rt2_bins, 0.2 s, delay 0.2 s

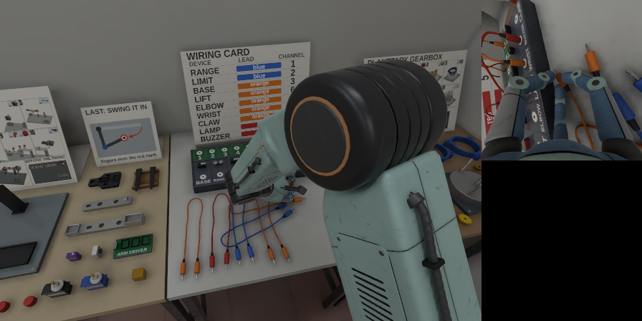R 483 -39 14, 39 -66 -64, -30 56 -77, 14, tips 0 -20 147, 11 1 144, -12 3 145. Base. Camera 63 195 598, 68 -13 -72, -19 -98 0

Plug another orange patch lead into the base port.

0 128 128 128 128 128 128 255 128 128 128 128 128 128 128 128 128 128 128 128
